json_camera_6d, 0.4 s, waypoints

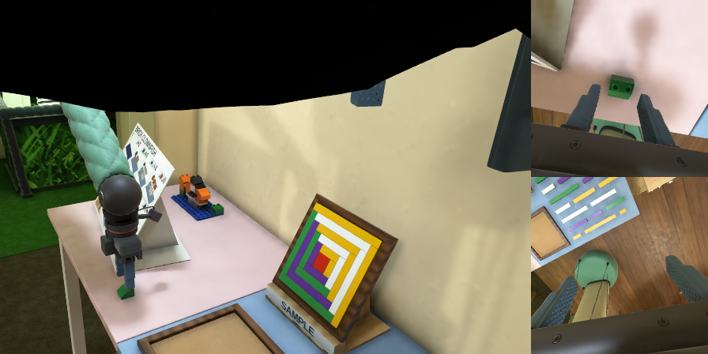R 90 -37 252, -7 92 38, 35 38 -86, 110. L -322 230 1040, -7 92 38, 56 35 -75, 47. Base. Camera 672, 6 -92 -38
{"right": {"position": [0.090, -0.037, 0.252], "rotation": [0.933, -0.076, 0.352, 0.354, 0.376, -0.857], "gripper": 0.110}, "left": {"position": [-0.322, 0.230, 1.040], "rotation": [0.825, -0.163, 0.541, 0.561, 0.351, -0.750], "gripper": 0.047}, "base": [0.000, 0.000, 0.000]}

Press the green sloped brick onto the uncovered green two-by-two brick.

{"right": {"position": [0.091, -0.037, 0.252], "rotation": [0.933, -0.076, 0.352, 0.354, 0.375, -0.857], "gripper": 0.110}, "left": {"position": [-0.323, 0.255, 1.049], "rotation": [0.825, -0.163, 0.541, 0.561, 0.350, -0.750], "gripper": 0.047}, "base": [0.000, 0.000, 0.000]}
